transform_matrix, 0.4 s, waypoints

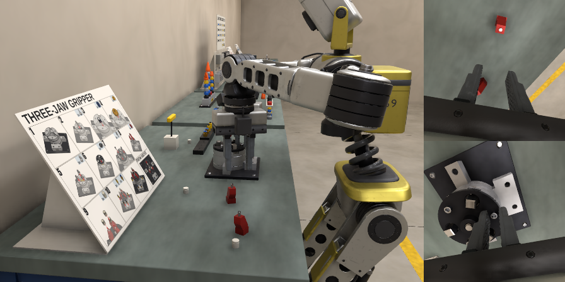R 307 -12 945, 0 0 -100, -99 15 0, 15. L 296 300 980, 0 0 -100, -95 -30 0, 36. Base. Camera 242 1135 1257, 13 -96 -26, -99 -13 0
right matrix: -0.154 -0.988 -0.002 0.307 -0.988 0.154 0.000 -0.012 0.000 0.002 -1.000 0.945; gripper: 0.015
left matrix: 0.301 -0.954 0.000 0.296 -0.954 -0.301 -0.003 0.300 0.003 0.001 -1.000 0.980; gripper: 0.036
base: 0.000 0.000 0.000

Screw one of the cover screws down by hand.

right matrix: -0.155 -0.988 -0.002 0.307 -0.988 0.155 0.000 -0.012 0.000 0.002 -1.000 0.945; gripper: 0.000
left matrix: 0.301 -0.953 0.000 0.296 -0.953 -0.301 -0.003 0.300 0.003 0.001 -1.000 0.980
